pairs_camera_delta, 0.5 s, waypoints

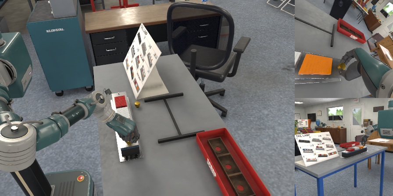R -79 167 986, 5 78 62, 98 8 -18, 19, tips 16 31 123, 24 65 125, 6 65 125, -10 42 56, -22 42 51. Base. Camera 828, -5 -78 -62

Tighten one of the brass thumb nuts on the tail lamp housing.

position x=+2 y=+0 z=+2 rotation rx=+3.1 ry=+52.0 rz=+40.9 grip=-15 thumb thumb_x=+2 thumb_y=+30 thumb_z=-12 index index_x=-3 index_y=-15 index_z=-5 middle middle_x=-1 middle_y=-15 middle_z=-6 ring ring_x=+0 ring_y=+0 ring_z=+0 little little_x=+0 little_y=+0 little_z=+0 | base forward=+0 left=+0 turn_left=+0.0
